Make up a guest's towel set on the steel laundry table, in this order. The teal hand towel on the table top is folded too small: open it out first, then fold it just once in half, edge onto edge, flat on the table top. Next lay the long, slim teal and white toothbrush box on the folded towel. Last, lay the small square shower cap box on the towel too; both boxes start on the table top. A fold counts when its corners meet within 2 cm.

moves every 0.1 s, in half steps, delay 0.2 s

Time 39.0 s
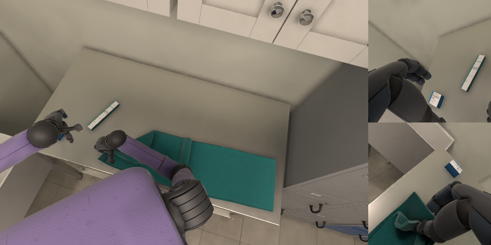C565 R426750328508600497405508529000t519527606i526543608m507543608e510719293 L404689331501600500548499412082t517511604i526408607m507408607e355658265

hold
hold
hold
R496498500
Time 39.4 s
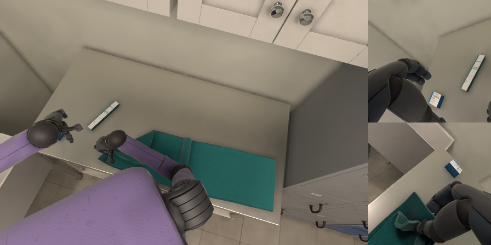C565 R426750328508600497405508529000t519527606i526543608m507543608e510719293 L404689331501600500548499412082t517511604i526408607m507408607e355658265

R488498503
R481500506
R476500506e479492518
R478498505e485488522
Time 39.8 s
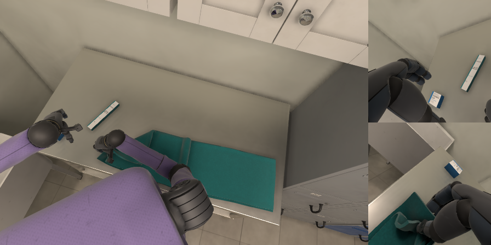C565 R423750329508600497405509529000t519527606i526543608m507543608e508718294 L404689331501600500548499412082t517511604i526408607m507408607e355658265

R486498504e491490519
R494498501e496494511
Re498498505
hold
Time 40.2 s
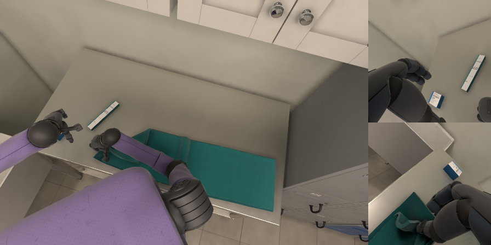C565 R420751331508600497405509529000t519527606i526543608m507543608e506717298 L404689331501600500548499412082t517511604i526408607m507408607e355658265

hold
R496498500t502534484i500478486m500487493
R491498499t499519493i500494494m500500498
R486498502501500502500t498493499i500518499m500517500
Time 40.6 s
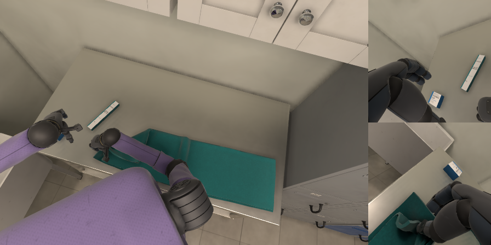C565 R420751331508600497405508529000t519527606i526543608m507543608e506716298 L404689331501600499548499412082t517511604i526408607m507408607e355658265

R482498503502500504500t497477499i500528499m500532499e490492513
R484498503t498473499i500527499m500530498e495488519
R490498502t499476498i500519498m500518498e496490517
R494498501t499484497i500507499m500507499e495494509
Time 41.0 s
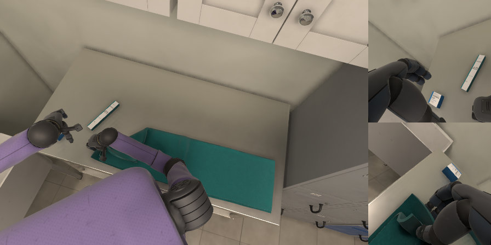C565 R416751332507600498404507529042t517511606i526569607m507569607e504715300 L404689331501600500548499412082t517511604i526408607m507408607e355658265

R496498500t500490498
R493496499t500501500
R493496499t500507501
R494498501t500507502
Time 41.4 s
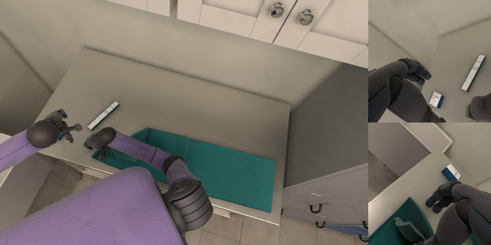C565 R415751332506600498405507529064t517497604i526576606m507576606e503714301 L404689331501600500548499412082t517511604i526408607m507408607e355658265

R496498500e497492514
R496498500e500488520
R494498501t500502500e498490516
R494498501t500502500
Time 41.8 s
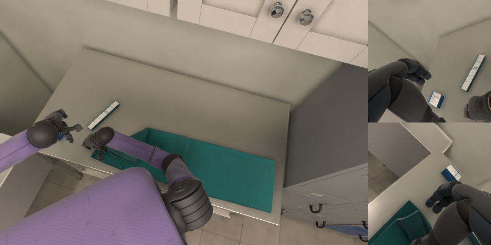C565 R413751333507600498405507529057t517503606i526576606m507576606e502713304 L404689331501600499548499412082t517511604i526408607m507408607e355658265

R494496501t500502500
R494496501
R494498501
R493496499
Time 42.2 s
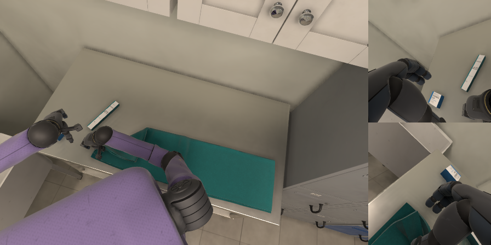C565 R412751333507600498405507529056t517504606i526576606m507576606e501712305 L404689331501600500548499412082t517511604i526408607m507408607e355658265

R495490498
R495476498
R497458499
R507448497501500502500t500499500
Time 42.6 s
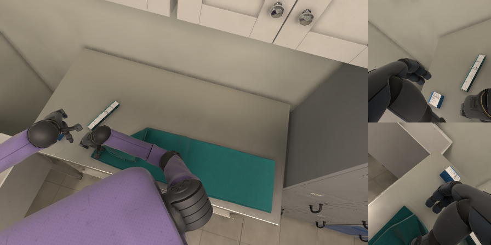C565 R410748333507600498405507529056t517505606i526576606m507576606e500711305 L404689331501600500548499412082t517511604i526408607m507408607e355658265

R524450496502500504500
R554462494501500508500
R582476493504500514500
R598486495504500515500
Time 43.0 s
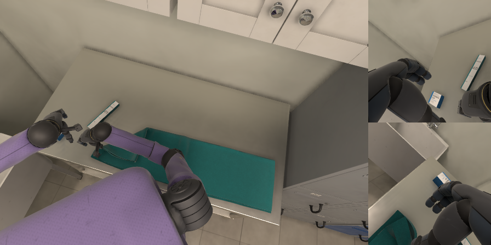C565 R416739333503600499404503529056t517504606i526576606m507576606e506711307 L404689331501600500548499412082t517511604i526408607m507408607e355658265

R604490494504500515500
R604490494505500517500
R603490492505500517500
R602490493504500515500
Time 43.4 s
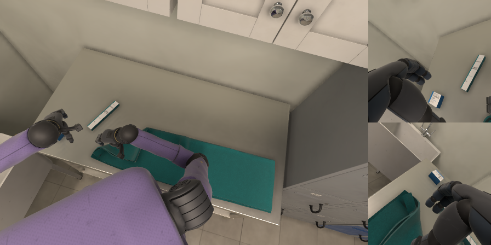C565 R438736332490599503405490529056t517504606i526576606m507576606e532711301 L404689331501600500548499412082t517511604i526408607m507408607e355658265

R595492494504498514500
R574492494503498512500
R549494497501500508500
R523496497
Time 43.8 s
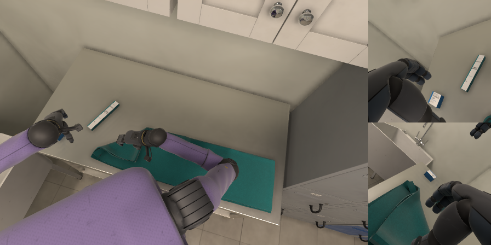C565 R458735331479598506406478528056t517504606i526576606m507576606e556702295 L405689331501600500548499412082t517511604i526408607m507408607e355658265

hold
R499498498500500500500
hold
hold
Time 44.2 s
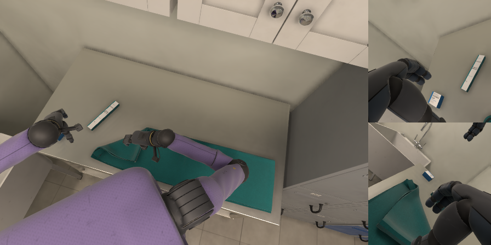C565 R461734331478597506407477528056t517504606i526576606m507576606e560699294 L404689331501600499548499412082t517511604i526408607m507408607e355658265

R499506492499500498500t500505500i500495500m500495500
R494516487500500496500
R489528481499500492500t500505500i500495500m500495500
R488536477497500488500t500503500m500499500
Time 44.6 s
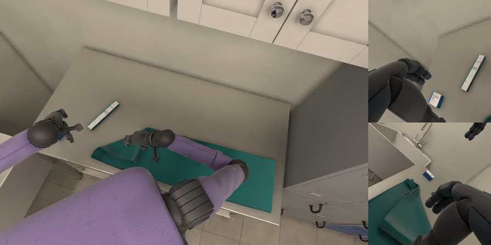C565 R460736330479598506407478528050t517507606i526573606m507573606e559700293 L405689331501600499548499412082t517511604i526408607m507408607e355658265

R489538479497500488500t500513499i500491499m500495500
R492536482499500492500t500504500i500497500m500498500
R497532488498500496500t500498500i500501500m500501500
R499526494499500498500i500503500m500503500
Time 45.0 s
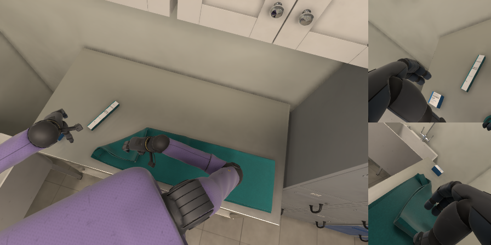C565 R458745326487599504405486528036t517516605i526567606m507567606e555705291 L404689331501600499548499412082t517511604i526408607m507408607e355658265

R498516496t500496500
R499508498
hold
R499500498
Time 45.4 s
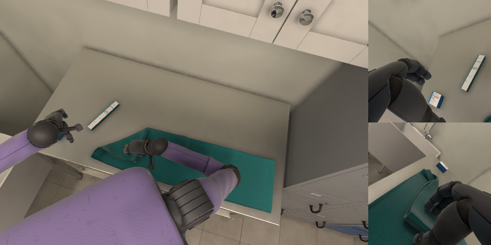C565 R458750326487599503405487528044t517510606i526570606m507570606e554706290 L404689331501600499548499412082t517511604i526408607m507408607e355658265

hold
hold
hold
hold
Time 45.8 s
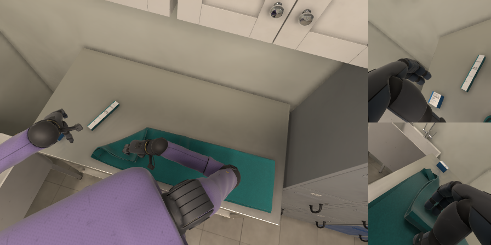C565 R458750326487599503405487528044t517510606i526570606m507570606e554706290 L404689331501600499548499412082t517511604i526408607m507408607e355658265

hold
R498496496
hold
hold
